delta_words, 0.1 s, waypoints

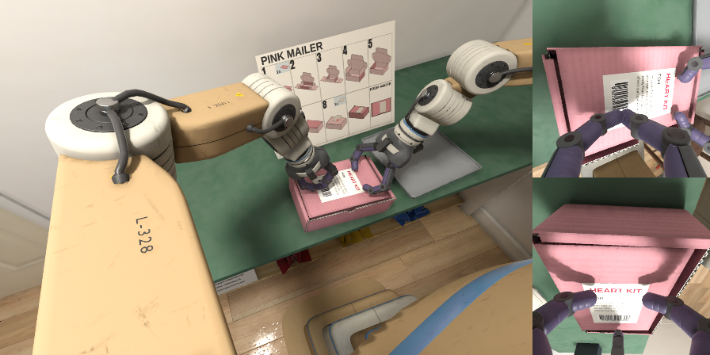R 198 527 343, -45 88 -11, 24 1 -97, 46, tips 0 -33 134, 0 29 135. L 100 511 319, 40 91 9, 89 -41 22, 0, tips 0 6 145, 0 -5 146. Base. Camera 610, -6 83 56, 100 7 0

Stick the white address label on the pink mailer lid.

R right 72 up 54 tipaway 0 open 20t500492507i500511507 L left 65 up 53 near 34 tipaway 1 ccw 4 tipright 2 open 65t500536501i500464501 B500499500
